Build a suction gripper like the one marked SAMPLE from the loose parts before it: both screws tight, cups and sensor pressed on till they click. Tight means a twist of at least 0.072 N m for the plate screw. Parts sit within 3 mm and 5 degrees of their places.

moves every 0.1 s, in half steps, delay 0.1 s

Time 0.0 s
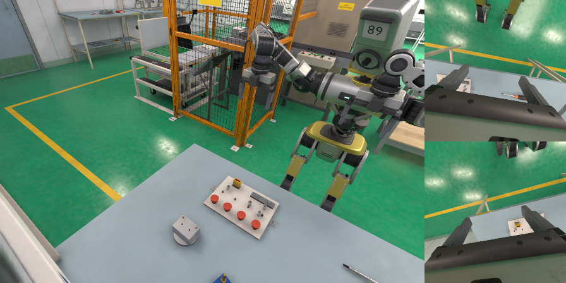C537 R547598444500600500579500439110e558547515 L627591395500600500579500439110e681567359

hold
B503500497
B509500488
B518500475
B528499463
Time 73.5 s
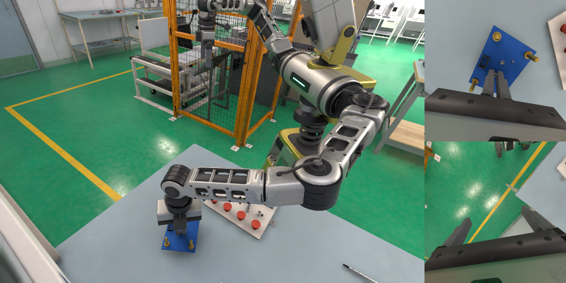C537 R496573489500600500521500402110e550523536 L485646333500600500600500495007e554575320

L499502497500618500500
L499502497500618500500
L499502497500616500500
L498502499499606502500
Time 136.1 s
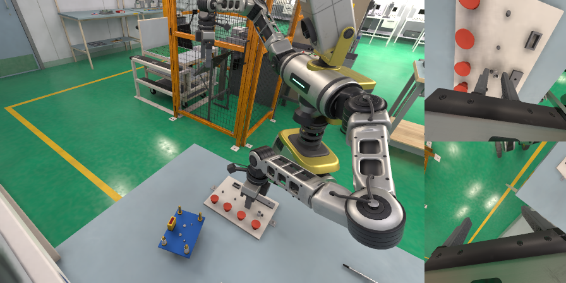C537 R496573488500600500521500402110e550524536 L541655365500600500555500584027e578582306

hold
hold
hold
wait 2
L500476500
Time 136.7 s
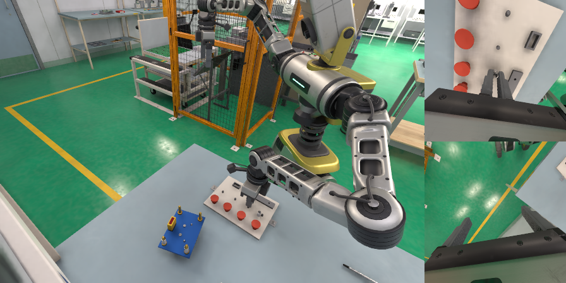C537 R496573489500600500521500402110e550524536 L542655365500600500555500584010e578582306

L498448499
L491416496e500458494
L477396493
L442406484
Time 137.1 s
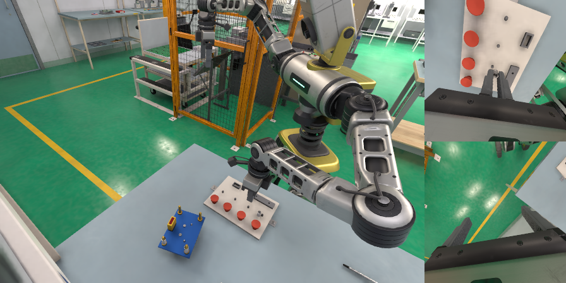C537 R496573488500600500521500402110e550523536 L540641365500600500555500584010e578574305

L407430475
L385456471
L377478469
L374494465
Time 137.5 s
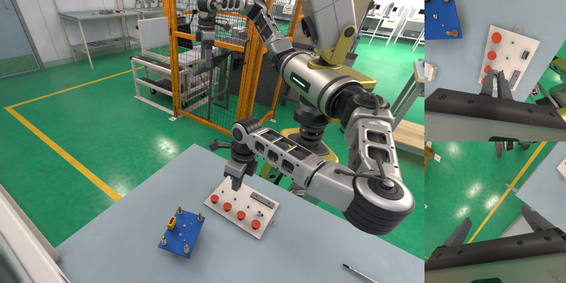C537 R496573488500600500521500402110e550523536 L519627359501600500555499584010e568570309

L374506465
L376518466
L383528469
L415534476
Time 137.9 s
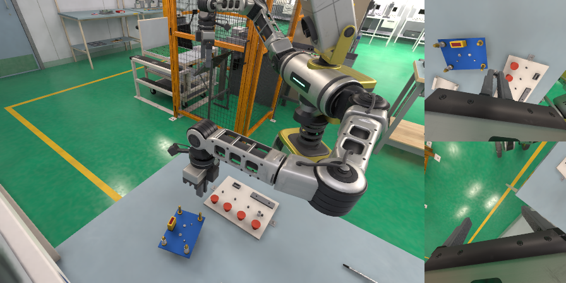C537 R496573488500600500521500402110e550523536 L492629352501600501555499584010e554572320

L448534485
L476522491
hold
hold
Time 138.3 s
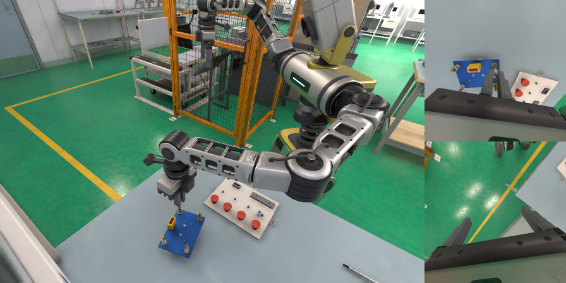C537 R496573488500600500521500402110e550523536 L482634349500600500555500584010e550574324

hold
L500502500
hold
L500502500
L501506498
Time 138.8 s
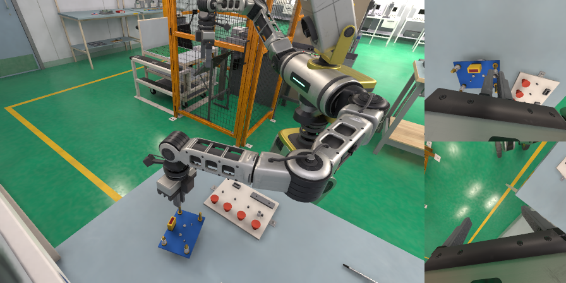C537 R496573488500600500521500402110e550523536 L482634349500600500555500584010e550574324

L501508498
L501510498
L500508500
hold
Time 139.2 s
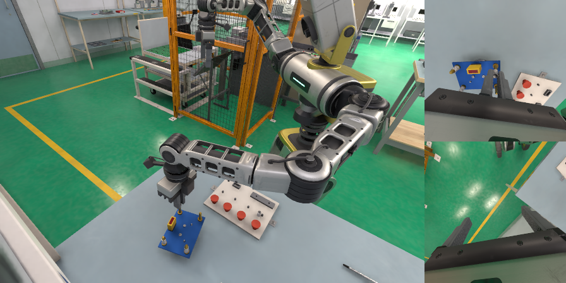C537 R496573488500600500521500402110e550523536 L482636349500600500555500584010e550575324

hold
L500500500
hold
L500506500
L500516500
L500524500
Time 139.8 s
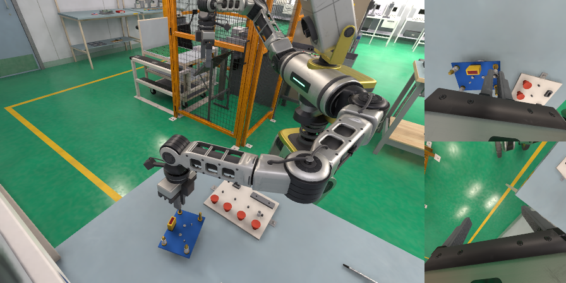C537 R496573488500600500521500402110e550523536 L482638349500600500555500584010e550576324

L500528500
L500524500
L500516500
L500508500
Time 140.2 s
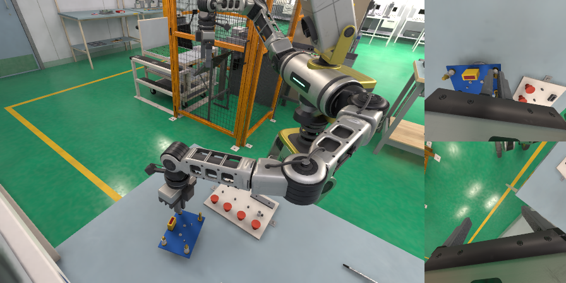C537 R496573488500600500521500402110e550523536 L482643349500600500555500584010e550578325

hold
hold
hold
L500500500500500500514
L500500500500500500512
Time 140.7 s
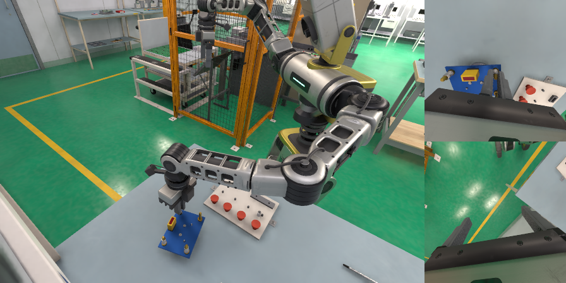C537 R496573488500600500521500402110e550523536 L482643349500600500555500584019e550578325

hold
hold
L500488500
L500464500e500474494
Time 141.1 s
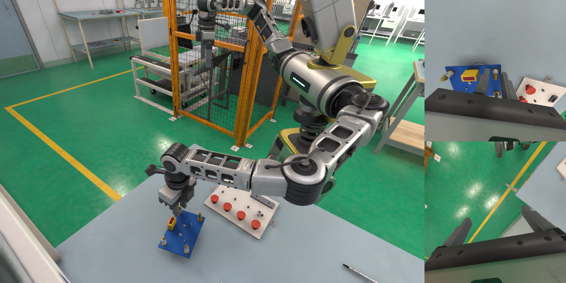C537 R496573488500600500521500402110e550523536 L482643349500600500555500584023e550578325

L518442503500508500500e515466478
L554430505500522500500
L589442508500532500505
L616472510500536500500
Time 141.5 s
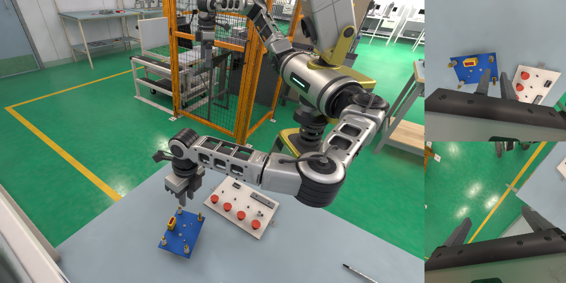C537 R496573488500600500521500402110e550523536 L493629350499600500566500575027e557571316

L630502513501536498500
L634518514501536498500
L632528513501536498500
L630538513501536498500
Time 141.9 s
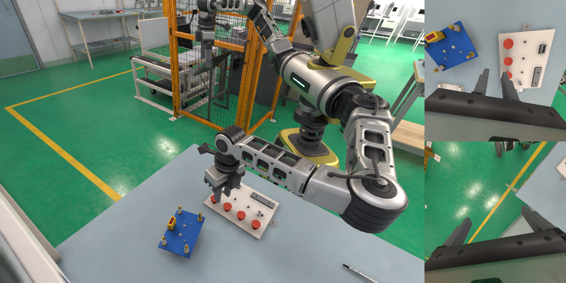C537 R496573488500600500521500402110e550523536 L521632353499600500584501554027e576571305

L624552512501536498500
L614566511501536498500
L586568509501534498500
L551560506501530498500e521506495
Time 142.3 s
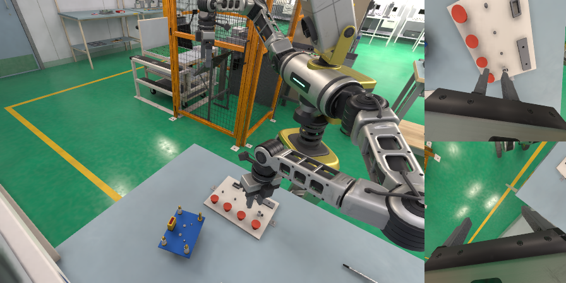C537 R496573488500600500521500402110e550523536 L545645355499600500595501530027e591575301

L523542502501522498500e504504500
L506518500
hold
hold
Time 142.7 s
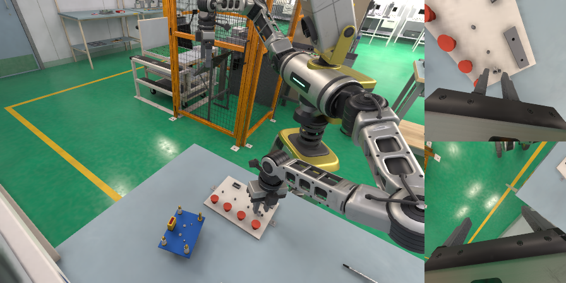C537 R496573488500600500521500402110e550523536 L548650355500600500598500520027e591575301

L500510500
L500520500
L500520500
L498516499
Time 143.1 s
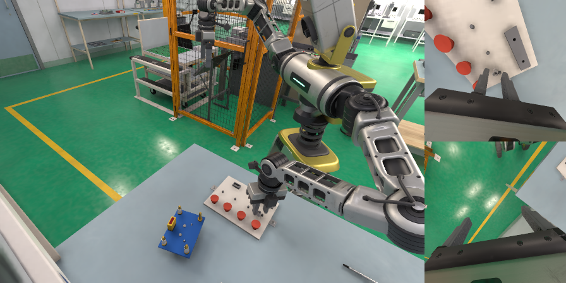C537 R496573488500600500521500402110e550523536 L548654356500600500598500521027e591577301

L498510499
hold
hold
L502500501500500500473
hold
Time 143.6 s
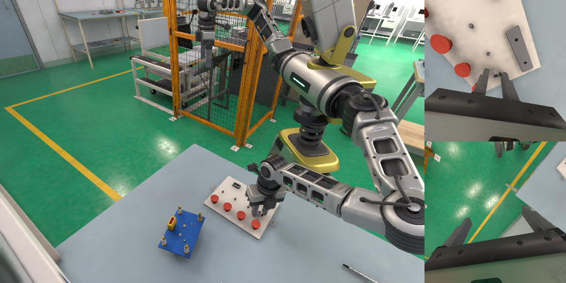C537 R496573488500600500521500402110e550523536 L548655355500600500598500521027e590577302

hold
hold
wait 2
L500480500
L498456499
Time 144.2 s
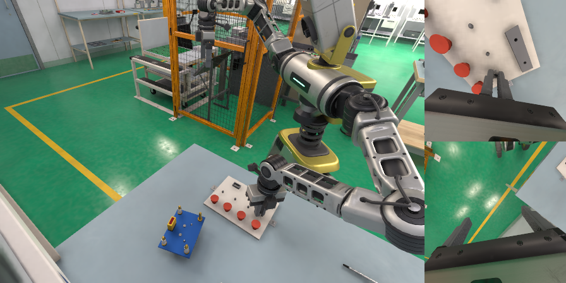C537 R496573488500600500521500402110e550523536 L548654355500600500598500521011e591576301

L496424499
L490402498
L462404492
L432418483
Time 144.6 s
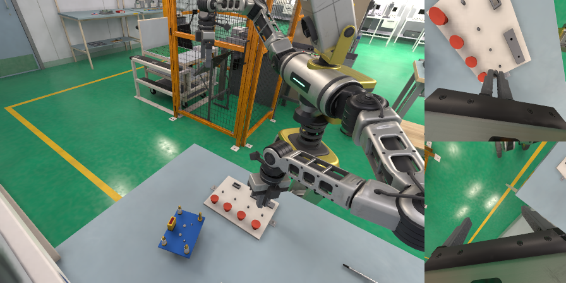C537 R496573488500600500521500402110e550523536 L546637355500600500598500521011e592571301

L406444477
L390470475e431488519
L384492473
L384506473
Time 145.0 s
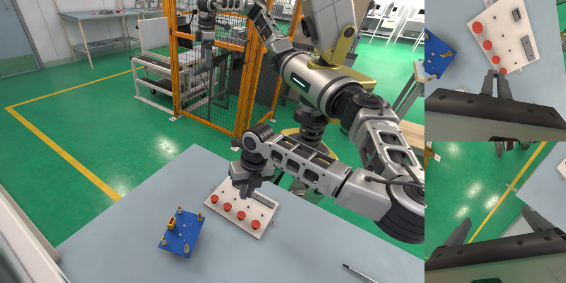C537 R496573488500600500521500402110e550524536 L525626350501600500598499521011e578568304

L388522475
L398532476
L426534481
L457530488
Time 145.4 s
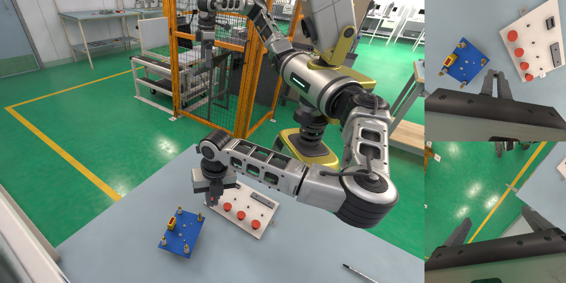C537 R496573488500600500521500402110e550524536 L502631345501600501598499521011e564571311

L482520496
L494508498
hold
hold
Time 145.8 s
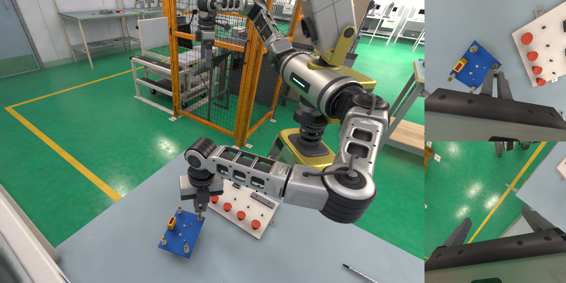C537 R496573488500600500521500402110e550524536 L498634344500600500598500521011e563572312

L500504500
L500506500
L500510500
L502510501
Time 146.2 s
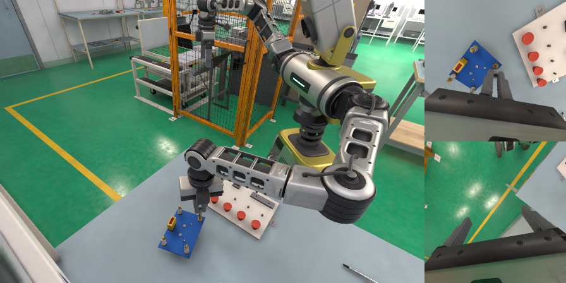C537 R496573488500600500521500402110e550524536 L498636344500600500598500521011e563573313

L502506501
hold
hold
L500512500
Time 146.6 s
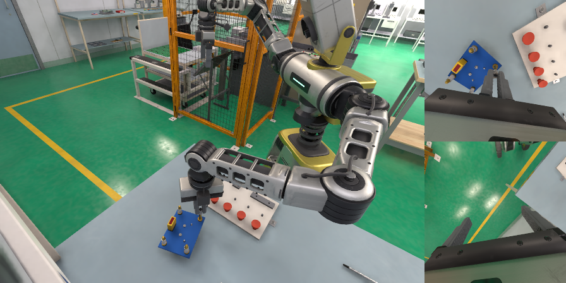C537 R496573488500600500521500402110e550524536 L498636344500600500598500521011e563573313

L500522500
L500528500
L498526499
L500520500
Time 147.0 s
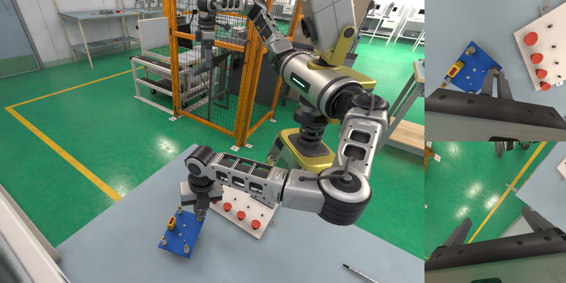C537 R496573488500600500521500402110e550524536 L498642344500600500598500521011e563575313

L500512500
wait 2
L500500500
hold
L500500500500500500514
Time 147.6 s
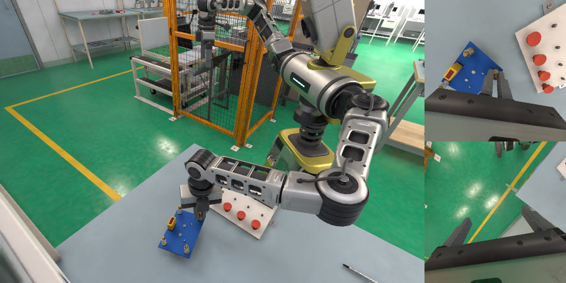C537 R496573488500600500521500402110e550524536 L498643344500600500598500521011e562576313

L500500500500500500511
hold
hold
L500496500
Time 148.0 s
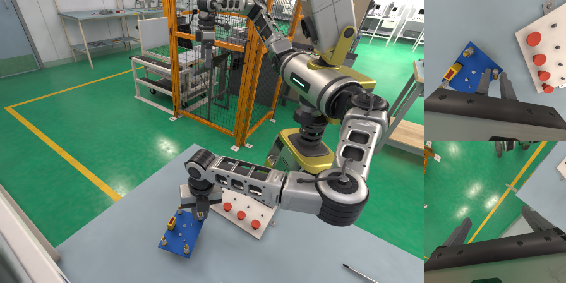C537 R496573488500600500521500402110e550524536 L498643344500600500598500521022e562576313

L500476500
L501452503500500500517
L510426519e500464496
L521418540500500500515
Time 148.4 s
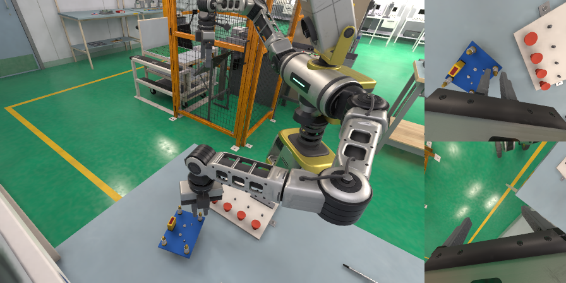C537 R496573488500600500521500402110e550523536 L499636344500600500598500521039e563572312

L535466571
L545530590
L542576586
L535594567
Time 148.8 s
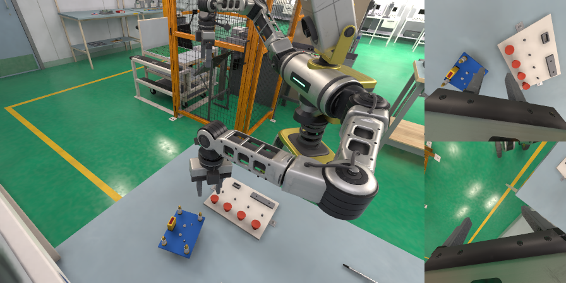C537 R496573489500600500521500402110e550523536 L506633360500600500598500521046e561573314

L521584540
L509560516
L502532505
hold
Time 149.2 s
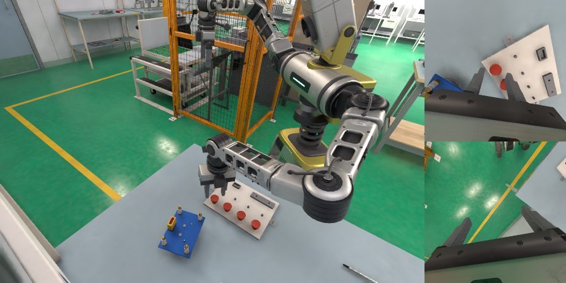C537 R496573488500600500521500402110e550523536 L510649368500600500598500521046e559580317

hold
hold
hold
L498510499
L498522499
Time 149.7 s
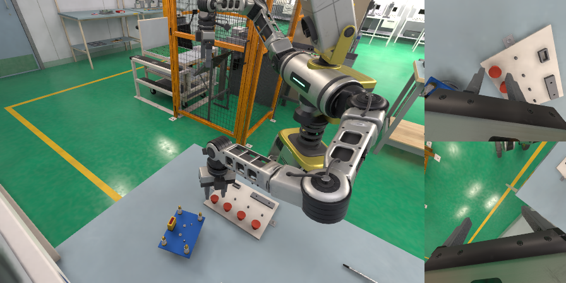C537 R496573488500600500521500402110e550523536 L510651368500600500598500521046e559580317

L500524500
L500518500
L500510500
L500504500
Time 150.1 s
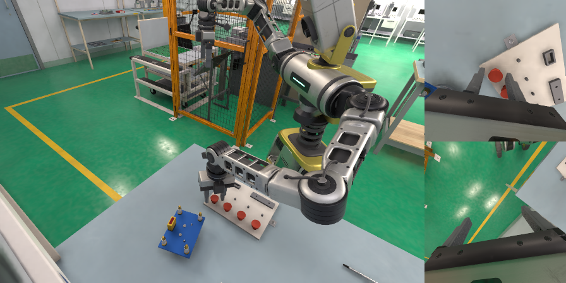C537 R496573488500600500521500402110e550523536 L510655368500600500598500521046e559582317

hold
L500500500500500500460
L500500500500500500460
L500500500500500500463
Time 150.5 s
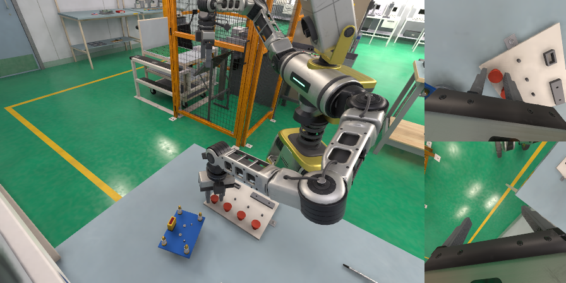C537 R496573488500600500521500402110e550523536 L510655368500600500598500521027e559582317

hold
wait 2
L500478500
L500452500
L496420494
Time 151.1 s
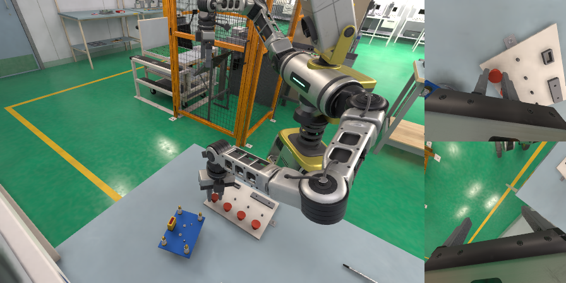C537 R496573488500600500521500402110e550523536 L510650368500600500598500521027e559580317

L489400485
L468404460
L446424435
L429452417e493468502
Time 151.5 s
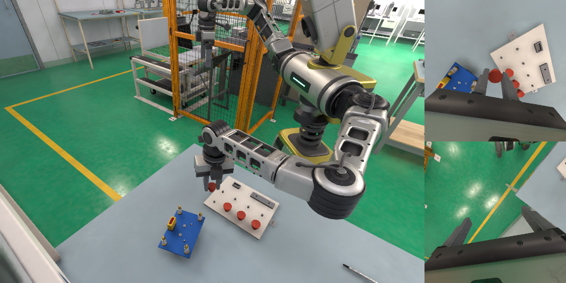C537 R496573489500600500521500402110e550523536 L503630359500600500598500521027e560572315

L421474408
L420492406
L422504406
L428516413
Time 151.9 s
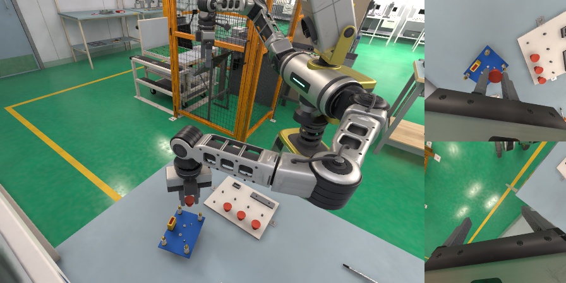C537 R496573488500600500521500402110e550523536 L486627339501600501598499521027e555569318

L433524421
L446530439
L464534461
L481526478
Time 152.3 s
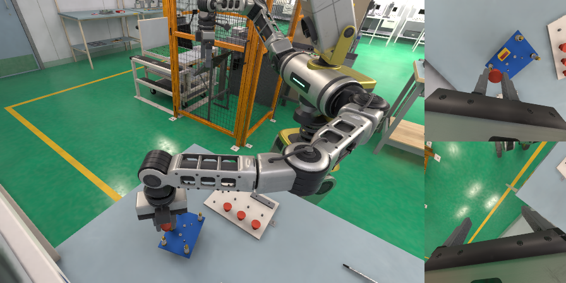C537 R496573488500600500521500402110e550523536 L475633325501600501598499521027e547572328

L493512491
hold
hold
L500502500
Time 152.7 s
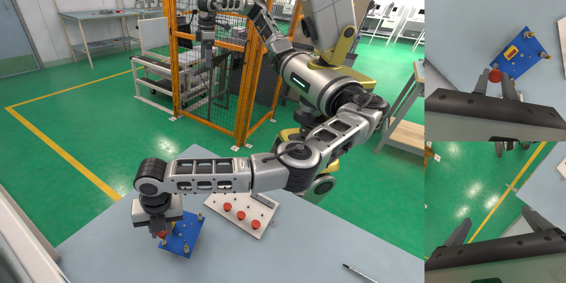C537 R496573488500600500521500402110e550523536 L474634324500600500598500521027e546572329

L501506503
L501508503
L500510500
L500510500
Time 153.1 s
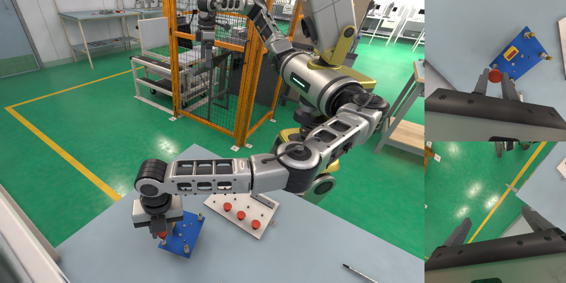C537 R496573488500600500521500402110e550523536 L474636324500600500598500521027e546573329

hold
L500502500
hold
hold
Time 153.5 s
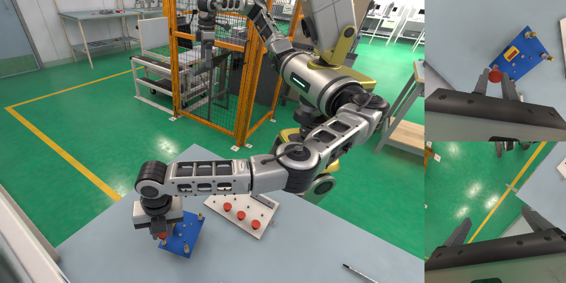C537 R496573488500600500521500402110e550523536 L474636324500600500598500521027e546573329

L500508500
L500514500
L500512500
hold
